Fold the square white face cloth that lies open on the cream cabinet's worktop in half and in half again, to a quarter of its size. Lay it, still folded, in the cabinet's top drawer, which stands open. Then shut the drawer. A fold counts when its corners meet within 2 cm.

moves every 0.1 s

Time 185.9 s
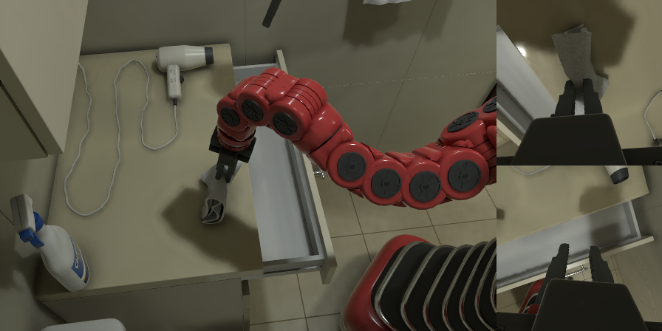C555 R511643454470595509529500596026e579591443 L487687376481598503405481525010e540630347

L558505539499519497500
L557505540499519497500e514504509
L554507539499521497500e513504513
L547513535499522496500
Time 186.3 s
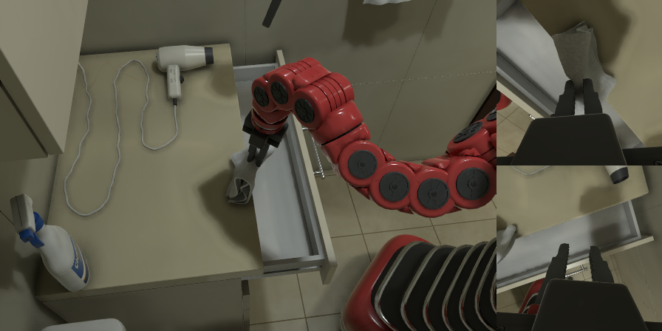C555 R511643454470595509529500596026e579591443 L506689390485599505413484546009e545632348

L538520531499524496500
L525525526499525496500
L515530520499526497500
L508533513499526498500
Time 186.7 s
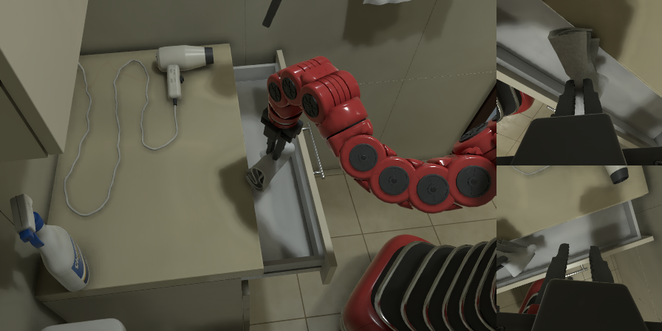C555 R511643454470595509529500596026e579591443 L515697399491599507427489567009e548636354

L505538505499525500500
L504542496500525502500
L503546486501524504500
L504549474502522505500
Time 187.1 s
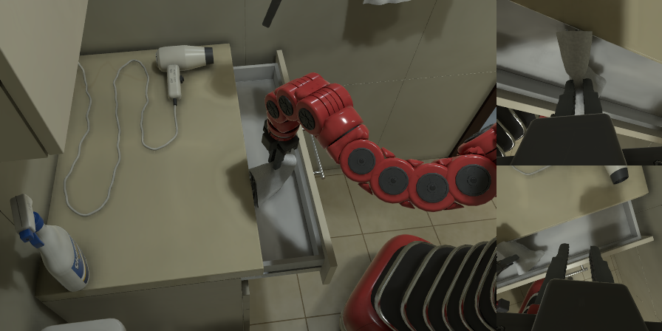C555 R511643454470595509529500596026e579591443 L517710400494599508447490584009e551643354

L504548465503520506500
L506547457503517506500
L506544454504515506500
L507542452504513505500
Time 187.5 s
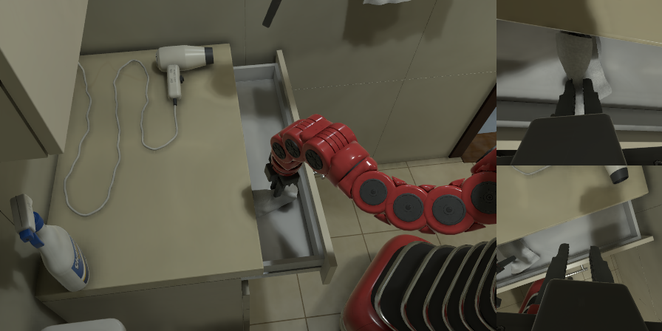C555 R511643454470595509529500596026e579591443 L518725388490599512466485593009e556651342

L506536454504511505500
L506530458503508504500
L504522466502506503500
L504517471502504502500
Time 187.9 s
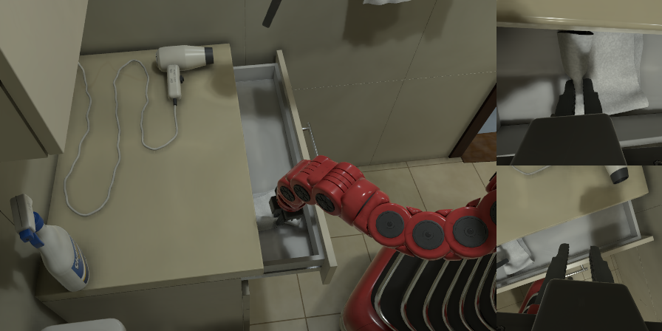C555 R511643454470595509529500596026e579591443 L519735377488598516475481595009e563655330

L503512478501503502500
L503507485
hold
hold
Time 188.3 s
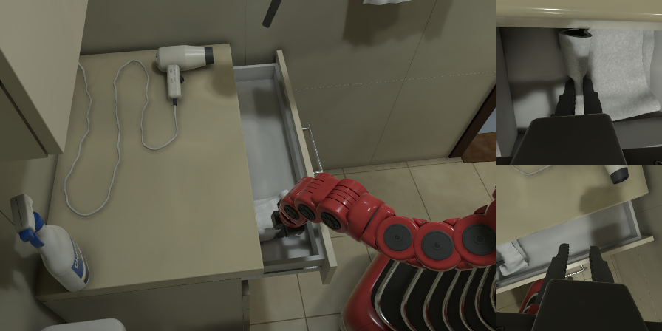C555 R511643454470595509529500596026e579591443 L520739370487597518478479595009e565657326

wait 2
L501499500
hold
L500500501
L499500501
hold
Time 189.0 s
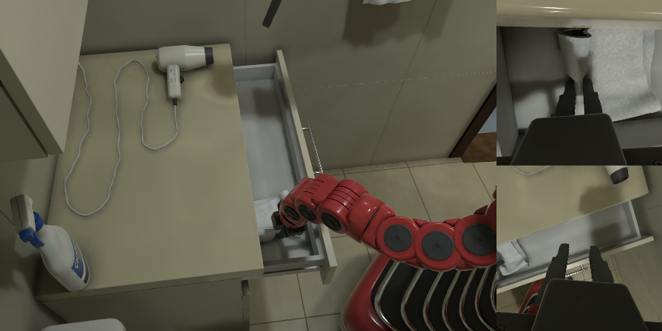C555 R511643454470595509529500596026e579591443 L520740370487597518478480595009e565657326

hold
hold
L501499501501501500525
hold
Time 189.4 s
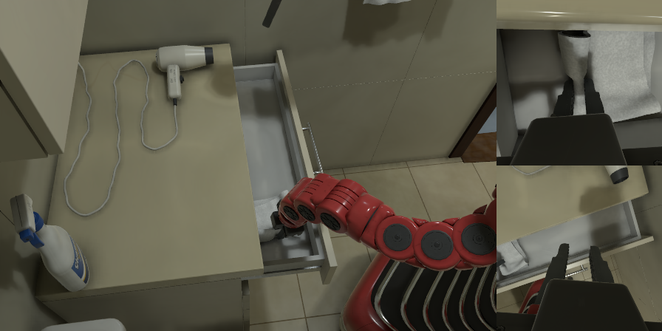C555 R511643454470595509529500596026e579591443 L520740370487597518478479595020e565657326

L501499500
L501499500500500500500
hold
Le502505503
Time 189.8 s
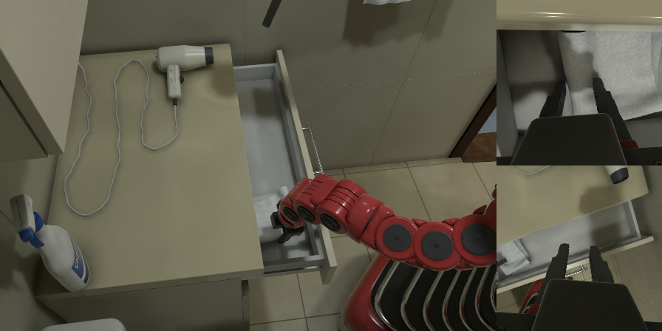C555 R511643454470595509529500596026e579591443 L520740370487597518478479595034e565657326

L501499500e507511504
Le511517507
Le513520510
Le513520513
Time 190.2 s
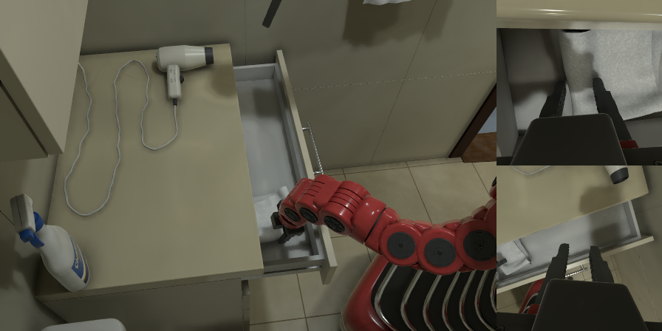C555 R511643454470595509529500596026e579591443 L520740370487597518478479595034e568661327

Le513520516
Le513518518
Le513517521
Le512515523
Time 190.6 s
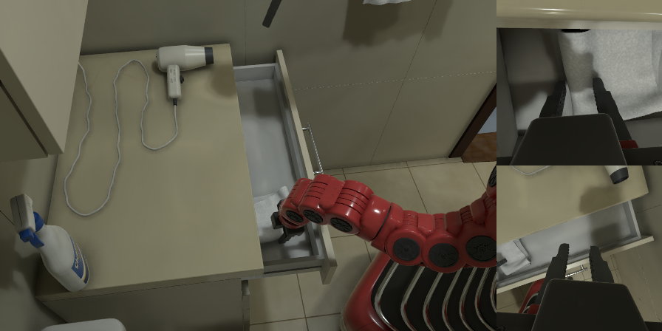C555 R511643454470595509529500596026e579591443 L520740370487597518478479595034e572667332

L500498500e511513525
Le510510527
Le509508528
Le509505529
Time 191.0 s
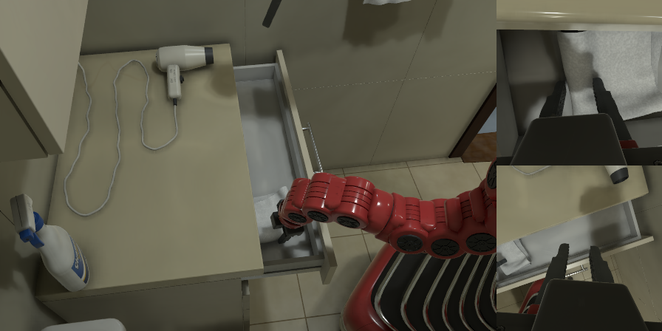C555 R511643454470595509529500596026e579591443 L520740370487597519479479595034e576671340

Le507503530
Le506500530
Le505498530
Le503496530
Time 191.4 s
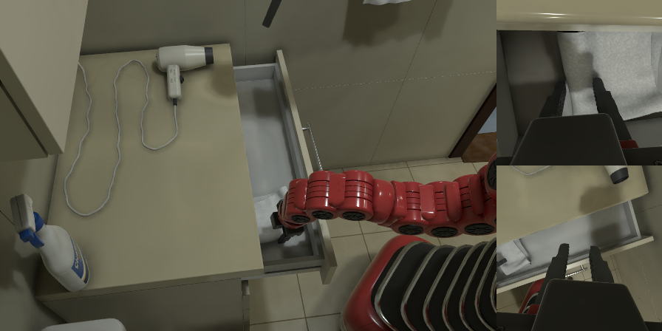C555 R511643454470595509529500596026e579591443 L520740370487597519478479595034e578671349

Le502493530
Le500491530
Le499488529
Le497486528
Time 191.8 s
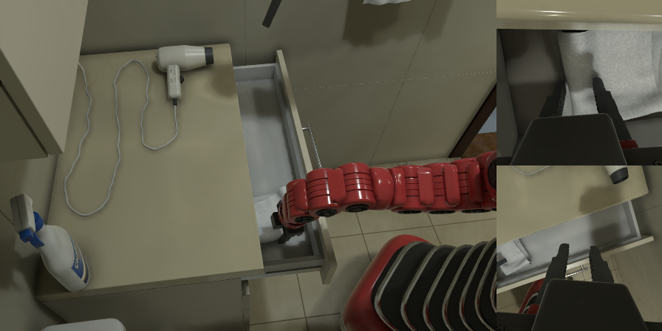C555 R511643454470595509529500596026e579591443 L520740370487597519478479595034e579669358

Le496484526
Le494483524
L500498499e493481522
L500497499e494483517
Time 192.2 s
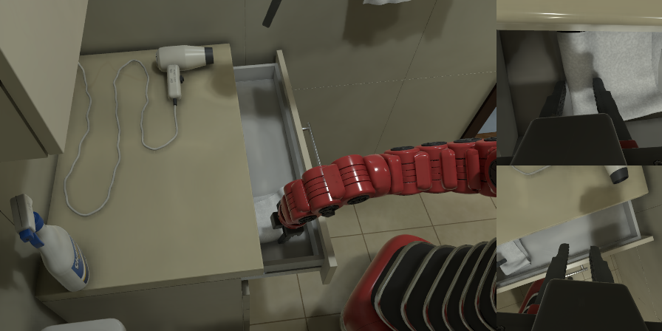C555 R511643454470595509529500596026e579591443 L520740370487597518478479595034e577664366

L501494500e496487511
L501488500e498489508
L501478500
L501469500499500503500
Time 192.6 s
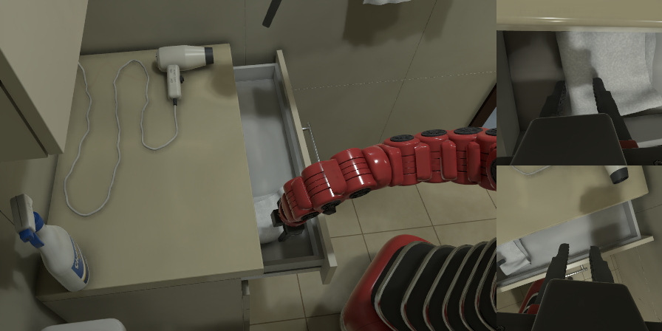C555 R511643454470595509529500596026e579591443 L520737370487597519479479595034e576660369

L502460500496500506500
L503451501494500511500e527485519
R502498500 L503441501491501515500
L508437503490501518500
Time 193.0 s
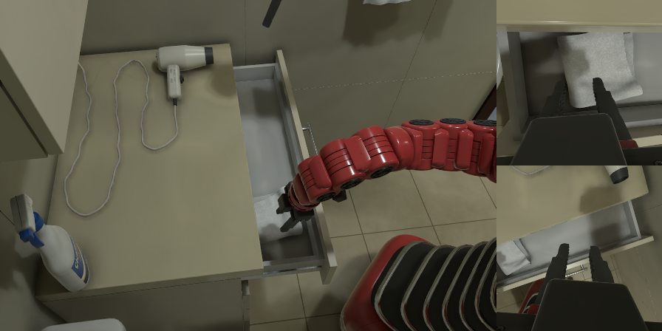C555 R511643454470595509529500596026e579591443 L521721370475596512481483597034e583655375

L516440505489501520500
L527452509489501519500
L537471511490501517500
L544487513491501515500e581486502
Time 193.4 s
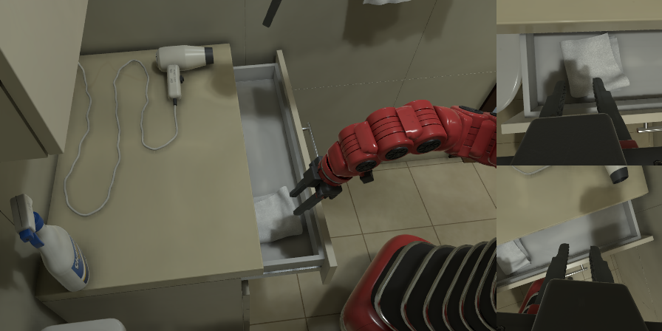C555 R512643454470595509529500596026e579590443 L529706372457590502485491598034e603651379

L550499514492501514500e583481497
L554503514492500514500e584485483
L555504513492501513500e576499466
L548501513493501513500e562510457
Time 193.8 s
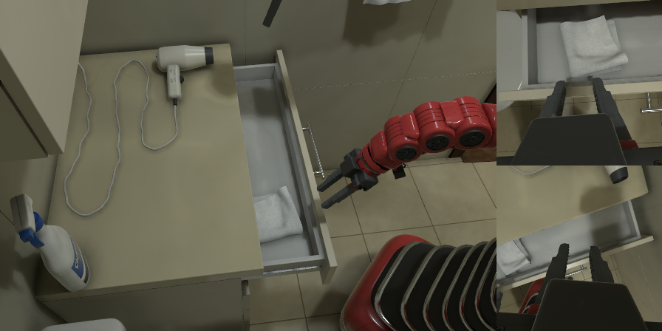C555 R512643455470595509529500596026e579591443 L545707377446584495486497599034e629647376

L535499511495501511500e541513463
L521499506e522510476
L509499503
hold
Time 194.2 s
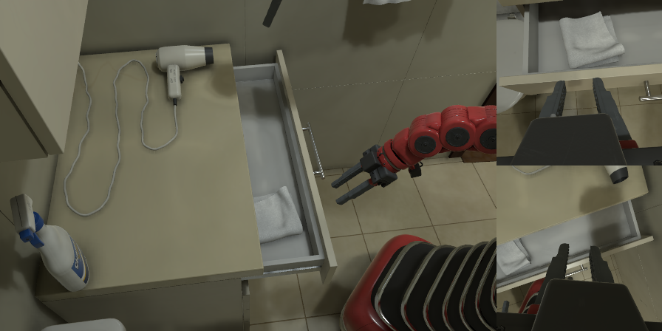C555 R512643454470595509529500596026e579590443 L552707379439579492487500599034e640650366

hold
hold
L490495501501498496466e483509508
L479491502502496492500e466510523
L464487505503494487500e443504544
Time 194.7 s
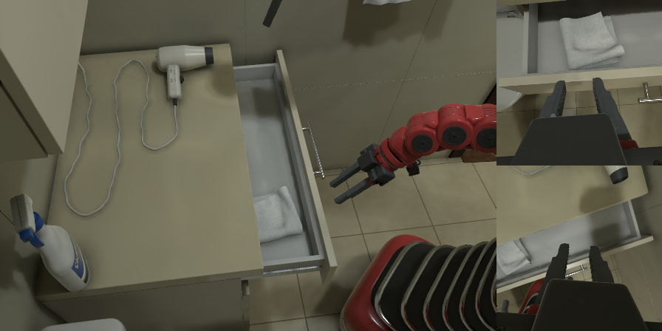C555 R512643454470595509529500596026e579590443 L550707379442581492485499599033e637652368

L455485506503492483500e425496556
L447489506504492482500
L442496506504492482500
L440507504503494485500
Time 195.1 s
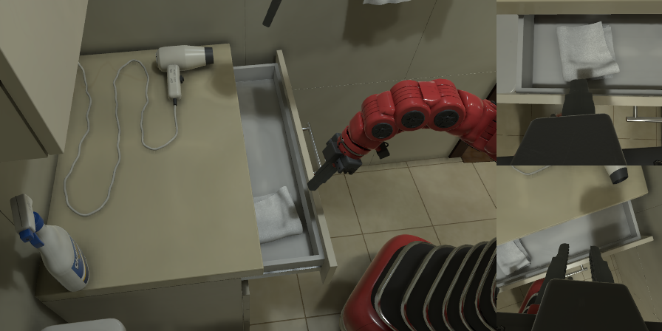C555 R512643455470595509529500596026e579591443 L537704381456589491478499597000e612650384

L441517501503495488500
L445528500502496491500
L451536501503497493500
L462545501502498495500
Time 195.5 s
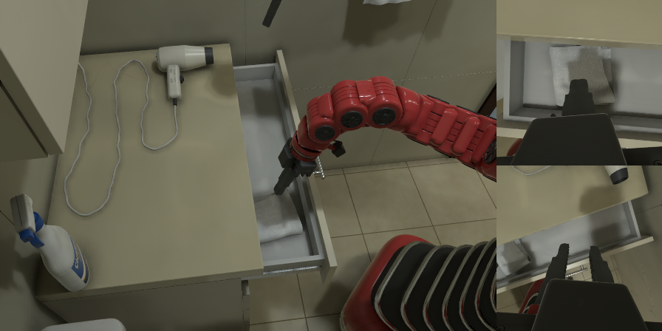C555 R511643454470595509529500596026e580591443 L516711382469595490471501596000e586652386

L472549501
L483546502
L491539502503500500500
L495531502
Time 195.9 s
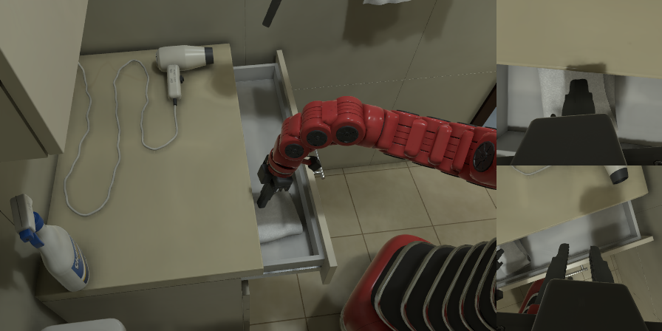C555 R511643454470595509529500596026e580591443 L508726381472596490470502595000e576657382

L496525502
L499517503
hold
L501502502
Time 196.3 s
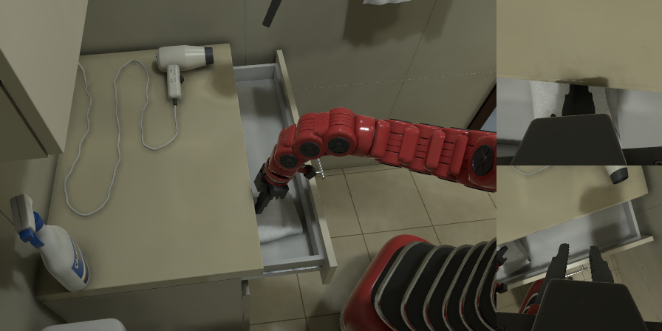C555 R511643454470595509529500596026e579591443 L506733382472596491470500595000e574659379

hold
hold
hold
L501504500
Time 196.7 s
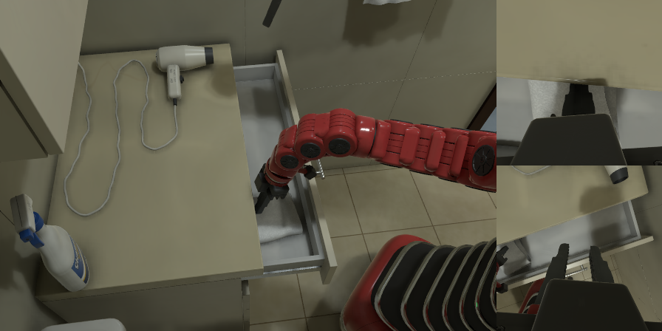C555 R512643454470595509529500596026e579591443 L506733382472596492470499595000e574660379

L501510500
L501514500
L501515500
L501510501
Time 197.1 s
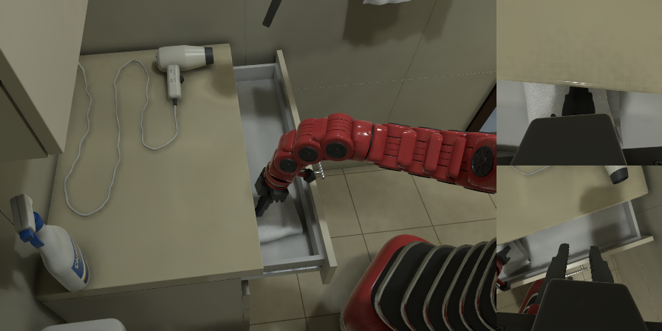C555 R511643454470595509529500596026e579591443 L507737382472596491470500595000e574661378

L501504503
L502500505
L503499506500500500500
L503499506
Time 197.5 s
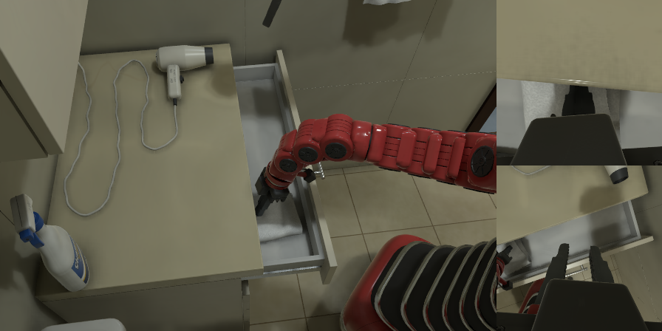C555 R512643454470595509529500596026e579591443 L507738383472596492470500595000e574662378

L503499505
hold
hold
hold
hold
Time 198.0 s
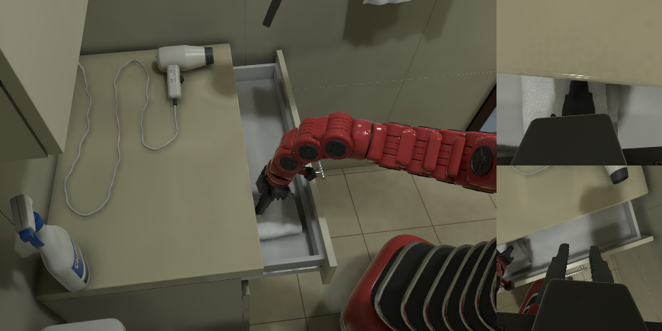C555 R511643454470595509529500596026e579591443 L507738384472596491470500595000e574662379

L500491502498504500500
L499485505496509499500
L498484509493515499500
L496488511492519498500
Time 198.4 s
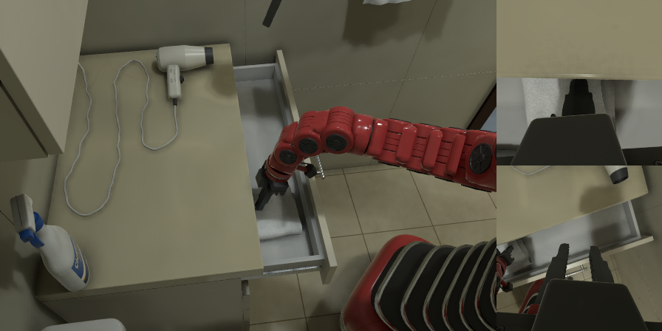C555 R512643454470595509529500596026e579590443 L507735386472595490480504598000e574660380

L496493513490521498500
L496496513490522498500
L498498513490521497500
L498498511492519498500
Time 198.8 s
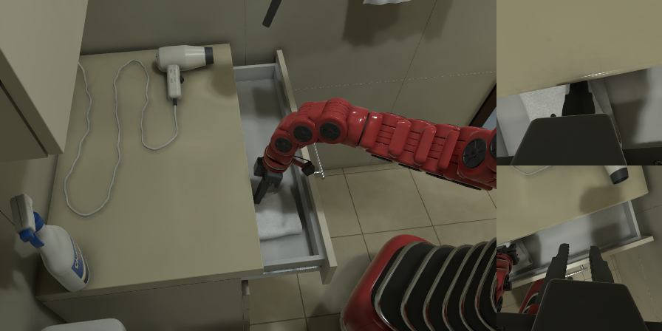C555 R511643454470595509529500596026e579591443 L505734390472595486503515599000e571659383

L498497508494513499500
hold
L501499501499503500500
hold
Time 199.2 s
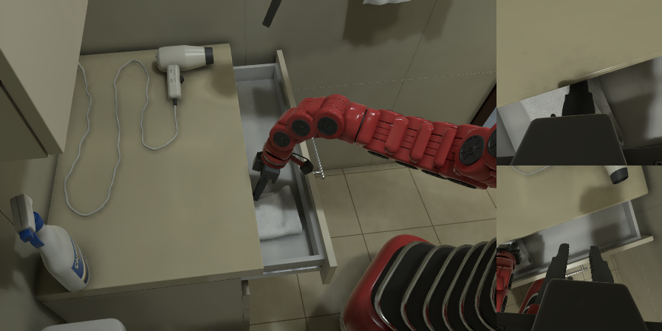C555 R512643454470595509529500596026e579591443 L505734392471595485512519597000e570658384

hold
L501499500
L501499500500500500530
hold
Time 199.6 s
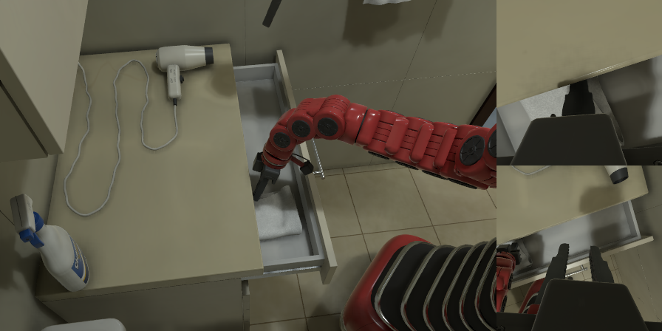C555 R511643454470595509529500596026e579591443 L505734392471595485512519597005e570658384

hold
hold
hold
hold
L500501500
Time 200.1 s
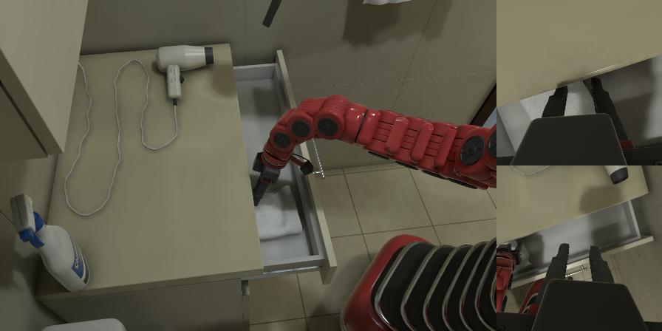C555 R511643454470595509529500596026e579591443 L505734392471595485512519597030e570659384

L500507500
L500512501
L501515501
L501513501
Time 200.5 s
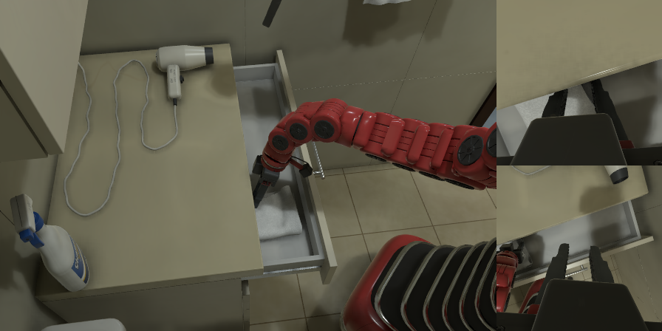C555 R511643454470595509529500596026e580591443 L505737392472595485512519597030e569659383

hold
hold
hold
hold
L501499500500500500490
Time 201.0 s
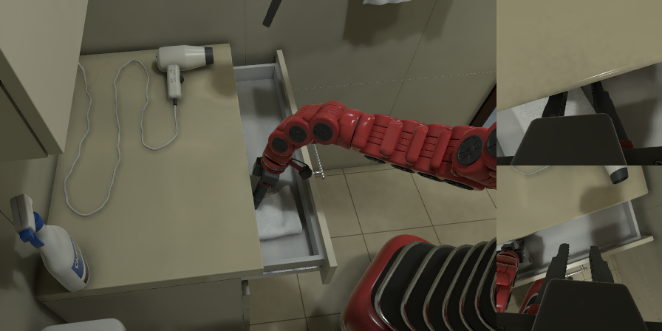C555 R512643454470595509529500596026e579591443 L505739392471595485512519597030e568660382

hold
hold
L501499500500500500497
hold
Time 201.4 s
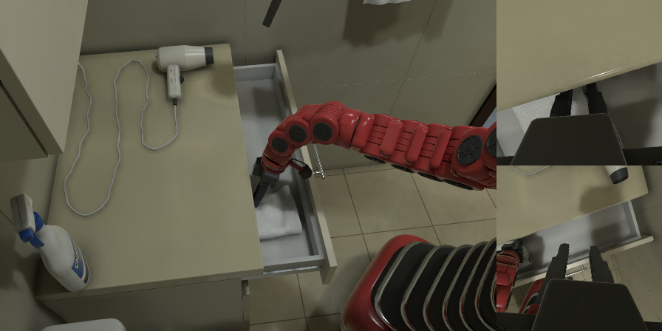C555 R511643454470595509529500596026e579591443 L505739392471595485512519597017e568660382

hold
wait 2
L501488498502498500500
L503479496503494501503
L504477491506488501500
